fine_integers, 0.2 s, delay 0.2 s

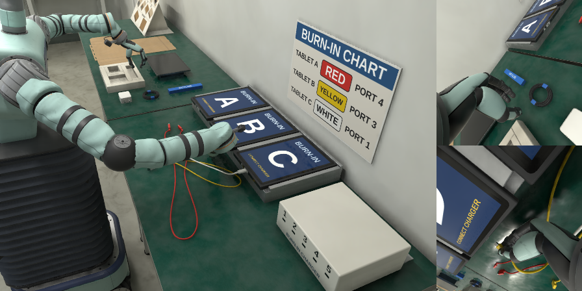R 577 -240 50, 12 99 -9, -10 -7 -99, 0, tips 15 31 105, 18 44 106, 7 45 104. L 437 277 133, 0 0 -100, -99 17 0, 20, tips 13 -23 104, 18 -55 105, 3 -56 105. Base. Camera 244 -1178 720, 30 76 -58, 93 -36 0
57732,-23989,4995,-16472,1717,-208,44,1513,3133,10455,1812,4410,10559,744,4463,10415,43741,27715,13271,20204,-24040,2,2029,1293,-2262,10447,1816,-5516,10504,305,-5585,10493,0,0,0

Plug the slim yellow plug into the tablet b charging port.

58954,-23887,4605,-16811,1942,45,0,2130,6482,8529,1539,2119,9260,390,3302,9724,43724,27703,13281,20201,-24039,4,2068,1290,-2269,10447,1822,-5566,10504,303,-5567,10486,0,-1,1
